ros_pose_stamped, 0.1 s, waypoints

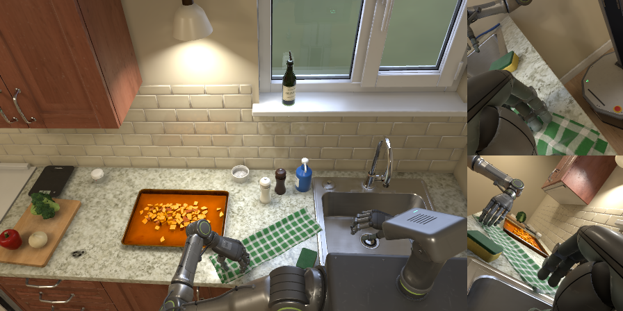R 545 -39 988, 11 61 -79, 15 78 61, 40, tips 18 26 148, 25 84 149, 5 84 149, -15 85 145, -33 88 130. L 401 468 929, -1 -5 -100, 9 99 -5, 42, tips 18 -25 147, 25 -86 148, 4 -84 149, -15 -85 145, -33 -84 130. Camera -384 311 2292, 73 11 -68, 9 -99 -7
right_pose: {position: {x: 0.5448, y: -0.0389, z: 0.9880}, orientation: {x: 0.087, y: 0.942, z: 0.324, w: 0.029}}
right_gripper: {position: 0.0402}
right_thumb: {thumb_x: 0.0178, thumb_y: 0.0264, thumb_z: 0.1481}
right_index: {index_x: 0.0251, index_y: 0.0844, index_z: 0.1494}
right_middle: {middle_x: 0.0047, middle_y: 0.0845, middle_z: 0.1494}
right_ring: {ring_x: -0.0147, ring_y: 0.0851, ring_z: 0.1449}
right_little: {little_x: -0.0325, little_y: 0.0879, little_z: 0.1301}
left_pose: {position: {x: 0.4009, y: 0.4683, z: 0.9293}, orientation: {x: -0.045, y: -0.999, z: 0.026, w: 0.003}}
left_gripper: {position: 0.0420}
left_thumb: {thumb_x: 0.0181, thumb_y: -0.0254, thumb_z: 0.1474}
left_index: {index_x: 0.0252, index_y: -0.0863, index_z: 0.1484}
left_middle: {middle_x: 0.0044, middle_y: -0.0842, middle_z: 0.1489}
left_ring: {ring_x: -0.0148, ring_y: -0.0849, ring_z: 0.1446}
left_little: {little_x: -0.0330, little_y: -0.0843, little_z: 0.1298}

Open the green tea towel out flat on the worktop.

right_pose: {position: {x: 0.5449, y: -0.0390, z: 0.9881}, orientation: {x: 0.084, y: 0.941, z: 0.325, w: 0.026}}
right_gripper: {position: 0.0401}
right_thumb: {thumb_x: 0.0179, thumb_y: 0.0266, thumb_z: 0.1479}
right_index: {index_x: 0.0252, index_y: 0.0835, index_z: 0.1502}
right_middle: {middle_x: 0.0047, middle_y: 0.0840, middle_z: 0.1495}
right_ring: {ring_x: -0.0146, ring_y: 0.0852, ring_z: 0.1452}
right_little: {little_x: -0.0324, little_y: 0.0881, little_z: 0.1301}
left_pose: {position: {x: 0.4009, y: 0.4727, z: 0.9280}, orientation: {x: -0.045, y: -0.999, z: 0.026, w: 0.003}}
left_gripper: {position: 0.0472}
left_thumb: {thumb_x: 0.0188, thumb_y: -0.0197, thumb_z: 0.1476}
left_index: {index_x: 0.0252, index_y: -0.0843, index_z: 0.1495}
left_middle: {middle_x: 0.0045, middle_y: -0.0848, middle_z: 0.1490}
left_ring: {ring_x: -0.0146, ring_y: -0.0855, ring_z: 0.1445}
left_little: {little_x: -0.0330, little_y: -0.0873, little_z: 0.1294}
